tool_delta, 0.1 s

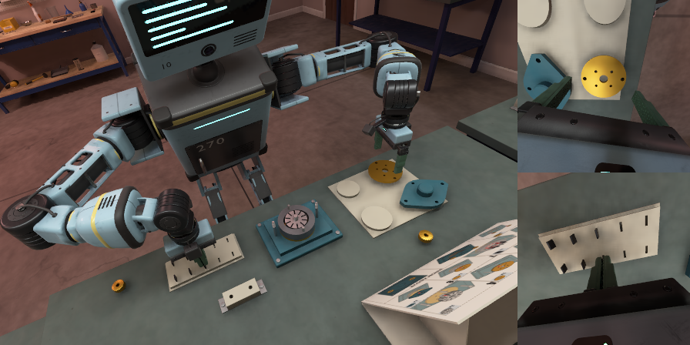R -256 637 388, 0 100 0, 93 0 38, 2. L 297 598 661, 0 100 0, -17 0 99, 110. Base. Camera 676, -11 67 74, 99 16 0

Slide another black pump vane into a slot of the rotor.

R500500482500500501498 L500500500
